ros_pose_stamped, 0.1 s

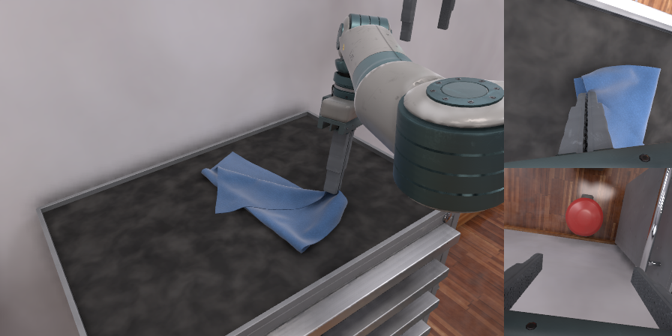R 691 61 1158, 0 0 -100, 0 100 0, 128. L 502 519 1007, -6 22 -97, -36 90 23, 2. Camera 59 961 1468, 71 -43 -56, -55 -83 -5
right_pose: {position: {x: 0.6913, y: 0.0615, z: 1.1577}, orientation: {x: 0.000, y: -1.000, z: 0.001, w: 0.001}}
right_gripper: {position: 0.1280}
left_pose: {position: {x: 0.5022, y: 0.5190, z: 1.0066}, orientation: {x: 0.185, y: -0.976, z: -0.116, w: 0.008}}
left_gripper: {position: 0.0017}

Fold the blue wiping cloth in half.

right_pose: {position: {x: 0.6916, y: 0.0616, z: 1.1574}, orientation: {x: 0.000, y: -1.000, z: 0.001, w: 0.001}}
left_pose: {position: {x: 0.5252, y: 0.5175, z: 1.0012}, orientation: {x: 0.163, y: -0.979, z: -0.120, w: 0.008}}
left_gripper: {position: 0.0024}
